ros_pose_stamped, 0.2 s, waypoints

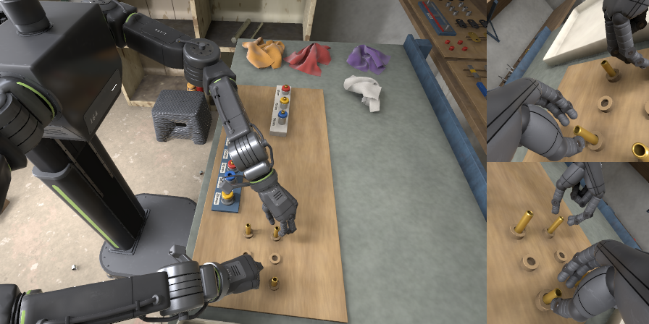R 520 -339 918, 8 6 -100, 82 56 10, 20, tips 13 23 105, 20 55 106, 6 56 105, -9 34 56, -18 33 50. L 588 -220 933, 8 -6 -99, -76 64 -10, 21, tips 12 -23 104, 20 -56 105, 5 -56 105, -8 -34 56, -18 -33 50. Base. Camera 554 -509 1539, -9 61 -79, 99 12 -2
right_pose: {position: {x: 0.5198, y: -0.3386, z: 0.9177}, orientation: {x: 0.468, y: 0.882, z: 0.044, w: 0.021}}
right_gripper: {position: 0.0200}
right_thumb: {thumb_x: 0.0126, thumb_y: 0.0229, thumb_z: 0.1047}
right_index: {index_x: 0.0202, index_y: 0.0550, index_z: 0.1055}
right_middle: {middle_x: 0.0055, middle_y: 0.0560, middle_z: 0.1052}
right_ring: {ring_x: -0.0086, ring_y: 0.0339, ring_z: 0.0558}
right_little: {little_x: -0.0184, little_y: 0.0329, little_z: 0.0496}
left_pose: {position: {x: 0.5876, y: -0.2199, z: 0.9333}, orientation: {x: -0.419, y: 0.906, z: -0.046, w: 0.021}}
left_gripper: {position: 0.0210}
left_thumb: {thumb_x: 0.0124, thumb_y: -0.0227, thumb_z: 0.1042}
left_index: {index_x: 0.0198, index_y: -0.0562, index_z: 0.1052}
left_middle: {middle_x: 0.0051, middle_y: -0.0563, middle_z: 0.1050}
left_ring: {ring_x: -0.0083, ring_y: -0.0336, ring_z: 0.0560}
left_little: {little_x: -0.0181, little_y: -0.0326, little_z: 0.0504}
base: {forward: 0.0000, left: 0.0000, turn_left: 0.000}

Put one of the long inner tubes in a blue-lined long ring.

right_pose: {position: {x: 0.5197, y: -0.3398, z: 0.9085}, orientation: {x: 0.469, y: 0.882, z: 0.043, w: 0.022}}
right_gripper: {position: 0.0157}
right_thumb: {thumb_x: 0.0126, thumb_y: 0.0239, thumb_z: 0.1047}
right_index: {index_x: 0.0202, index_y: 0.0540, index_z: 0.1055}
right_middle: {middle_x: 0.0055, middle_y: 0.0540, middle_z: 0.1052}
right_ring: {ring_x: -0.0086, ring_y: 0.0339, ring_z: 0.0548}
right_little: {little_x: -0.0182, little_y: 0.0329, little_z: 0.0497}
left_pose: {position: {x: 0.5873, y: -0.2189, z: 0.9252}, orientation: {x: -0.419, y: 0.906, z: -0.046, w: 0.022}}
left_gripper: {position: 0.0162}
left_thumb: {thumb_x: 0.0134, thumb_y: -0.0287, thumb_z: 0.1032}
left_index: {index_x: 0.0198, index_y: -0.0532, index_z: 0.1042}
left_middle: {middle_x: 0.0051, middle_y: -0.0543, middle_z: 0.1040}
left_ring: {ring_x: -0.0083, ring_y: -0.0336, ring_z: 0.0540}
left_little: {little_x: -0.0181, little_y: -0.0326, little_z: 0.0494}
base: {forward: 0.0001, left: 0.0001, turn_left: 0.000}
